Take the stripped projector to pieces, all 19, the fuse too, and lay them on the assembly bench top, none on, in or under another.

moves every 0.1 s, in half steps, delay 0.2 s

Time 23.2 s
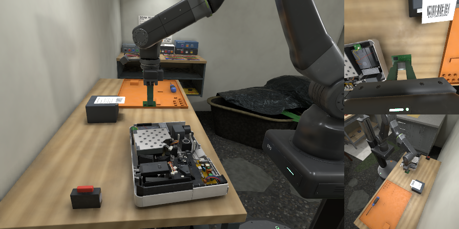C524 R480572430501600500486500599020e548458401

R454530534500502500500
R459530535
R462530533502502502500
R477528520
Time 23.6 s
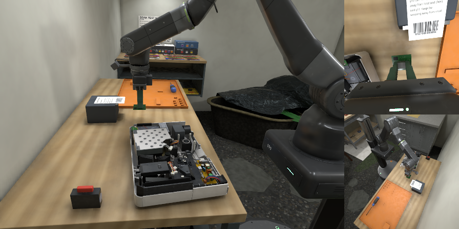C524 R470579438501600500488501599020e539468406

R494528504
R502528498
R500530496
R500530496
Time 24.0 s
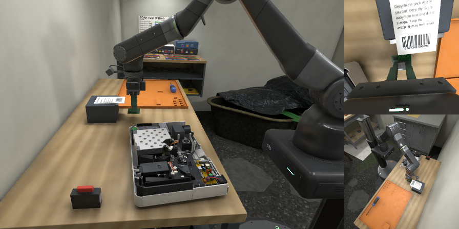C524 R464586443500600500488500599020e534476409

R502528498
R502516498
hold
hold
